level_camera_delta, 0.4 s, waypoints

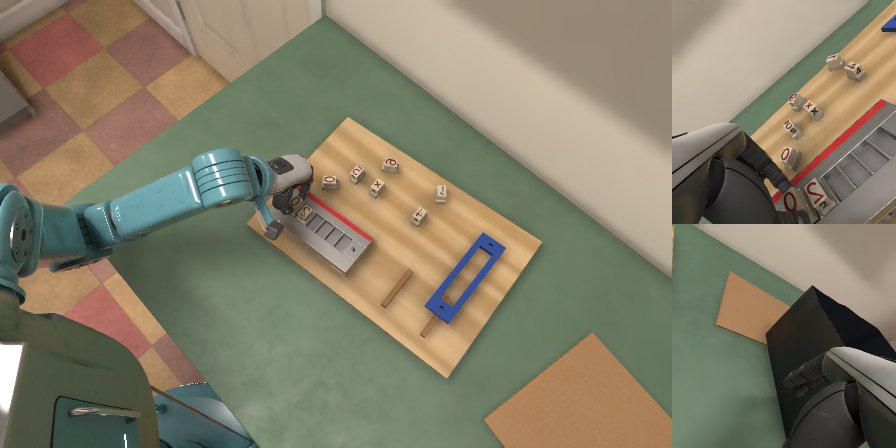R 57 737 -113, 0 100 0, 100 0 4, 96, tips 15 -12 123, 21 106 124, 4 106 125. L -94 782 401, -1 100 -3, -62 -3 -78, 9, tips 15 -28 124, 15 -61 125, 6 -45 63. Base. Camera 1655, -3 91 41, 100 3 0

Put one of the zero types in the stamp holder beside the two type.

R500500500 L500510500500500500491t501484495i502515495m500500500 B500500500
